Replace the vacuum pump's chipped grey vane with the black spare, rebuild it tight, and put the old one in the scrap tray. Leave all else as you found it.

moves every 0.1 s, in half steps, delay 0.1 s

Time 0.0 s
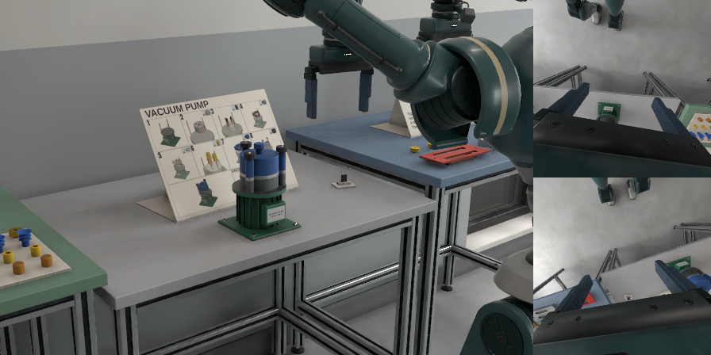C518 R597568641499600500413499451110e671523652 L537576585501600500413500451110e511510515

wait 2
L498500502502500500500
L494500506506498498500
L489500509510498499500e501502486
L485498513514496499500e501502482
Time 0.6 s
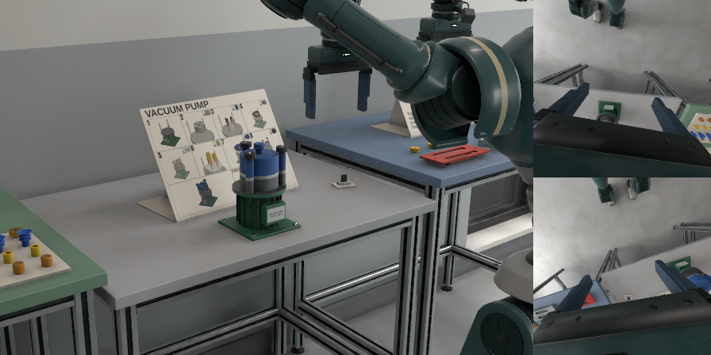C518 R597568641499600500413499451110e672523652 L536576586501600502413502450110e511511515

L483496517516496499500e500506478
L478496522520496497500e498510472
L472496526526494498500e500512468
L470492528530494498500e499516462
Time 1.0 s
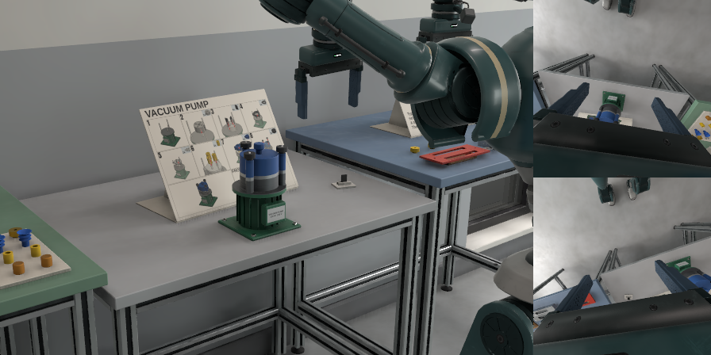C518 R597568641499600499413499451110e672523652 L531575590502599516415510448110e511512510

L468490530532494498500e499520460
L464486531536496497500e499526460
L461482535538496499500e497530458
L461478537542496499500e497534458
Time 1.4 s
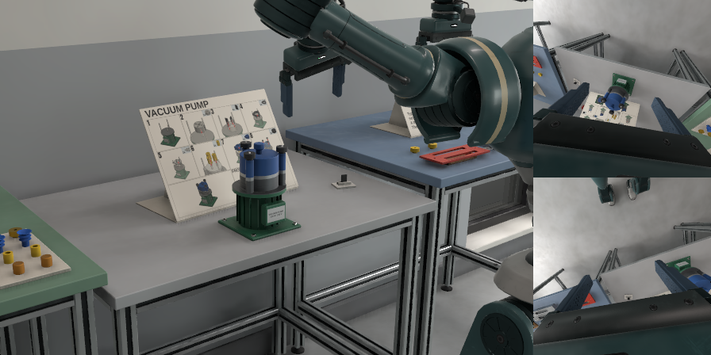C518 R597568641499600499413499451110e672523652 L524573597503591541417525450110e511517502

L461474537546498499500e497540458
L463468537548498499500e495546460
L467466538550500500500e494552466
L471462540554502502500e494556469
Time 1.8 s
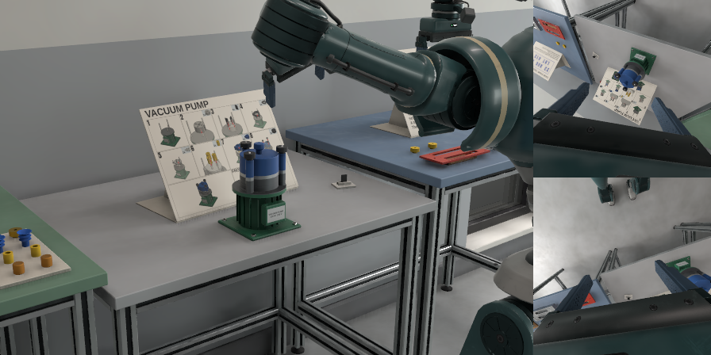C518 R597567641499600500413499451110e672523652 L516567605503572569418542460110e510525493

L477454538556504504500e492562475
L485448537556506504500e489566483
L495444538560510506500
L505440536561512514500e488564503
